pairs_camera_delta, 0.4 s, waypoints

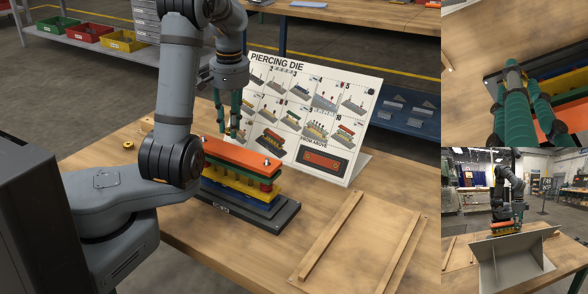R 28 -49 1107, 3 83 55, 97 11 -23, 32. Base. Camera 686, -3 -85 -53

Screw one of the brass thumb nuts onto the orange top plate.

position x=+37 y=+16 z=-90 rotation rx=-1.5 ry=-23.4 rz=-15.4 grip=-8
